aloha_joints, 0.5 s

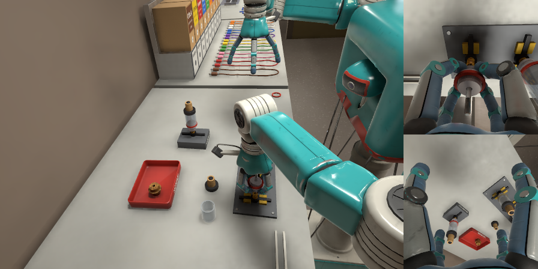R joints 93 29 -49 91 96 -114 -7, 416 -49 256, 0 0 -100, 0 100 0, 126, tips 0 -73 123, 72 0 123, 0 72 123, -72 0 123. L joints 65 67 -62 115 -93 92 13, 406 285 66, -4 4 -100, 67 -74 -5, 21, tips 0 16 122, 17 0 121, 0 -18 123, -16 0 121. Torso joints 454. Base. Camera 425 689 564, 19 -76 -63, -98 -16 -10
[1.142, 1.171, -1.082, 2.015, -1.616, 1.601, 0.230, 0.17, 0.000, 0.016, 0.122, 0.017, 0.000, 0.121, 0.000, -0.018, 0.123, -0.016, 0.000, 0.121, 1.625, 0.503, -0.864, 1.585, 1.676, -1.987, -0.123, 1.00, 0.000, -0.073, 0.123, 0.072, 0.000, 0.123, 0.000, 0.072, 0.123, -0.072, 0.000, 0.123, 0.454, 0.000, 0.000, 0.000]

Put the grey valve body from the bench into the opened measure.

[1.117, 1.163, -1.095, 2.013, -1.648, 1.578, 0.229, 0.05, 0.000, 0.012, 0.121, 0.009, 0.003, 0.118, 0.000, -0.013, 0.121, -0.009, 0.003, 0.118, 1.625, 0.503, -0.864, 1.585, 1.676, -1.987, -0.123, 1.00, 0.000, -0.073, 0.123, 0.072, 0.000, 0.123, 0.000, 0.072, 0.123, -0.072, 0.000, 0.123, 0.454, 0.000, 0.000, 0.000]
